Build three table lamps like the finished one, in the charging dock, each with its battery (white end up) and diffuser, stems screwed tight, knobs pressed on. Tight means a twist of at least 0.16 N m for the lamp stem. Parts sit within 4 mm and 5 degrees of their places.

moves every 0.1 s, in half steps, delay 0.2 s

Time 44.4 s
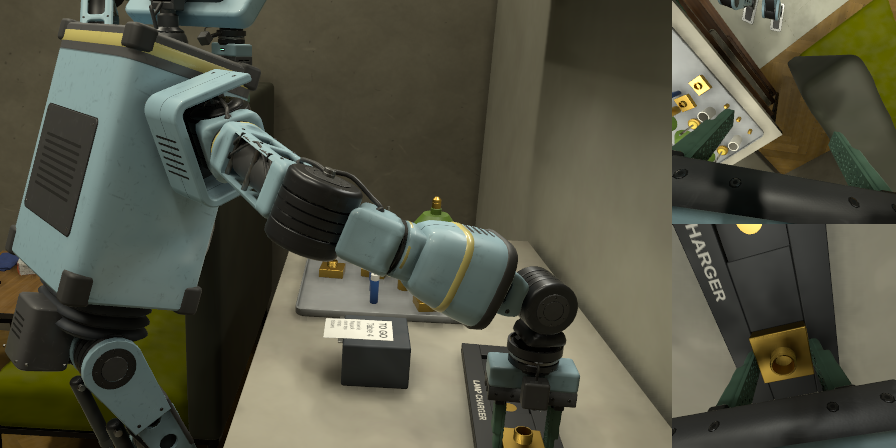C516 R570630449500600500599500489055e497548446 L440540666500600500436500577110e363475671

R502504501498504499500
R503504499501504498500
R502504501
R502504501501498498500
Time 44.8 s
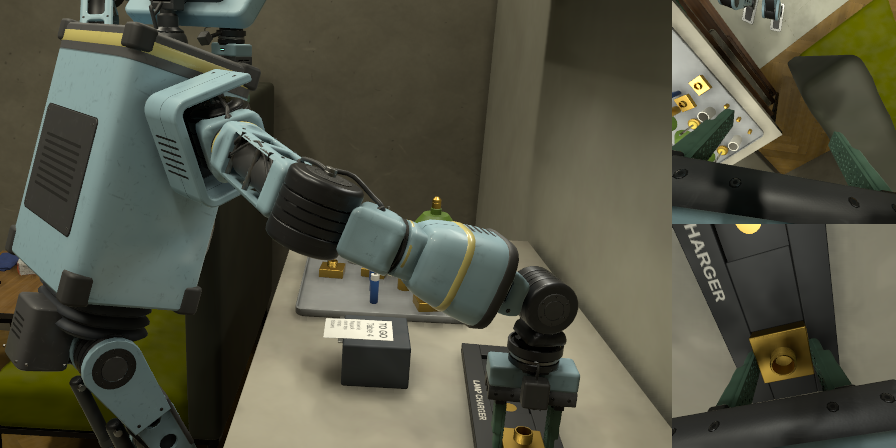C516 R570630449500600500599500487055e498548446 L440540666500600500436500577110e363475671

R502502501501494498500
R499504502499494497500
R499504502498500499500
R500504500500502500500
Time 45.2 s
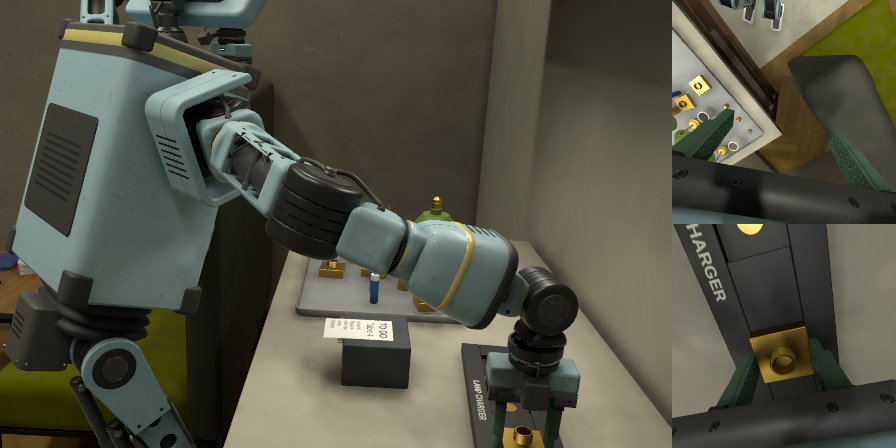C516 R570630449500600500599499489055e497548446 L440540666500600500436500577110e363475671

hold
R500504500501502498500
hold
hold
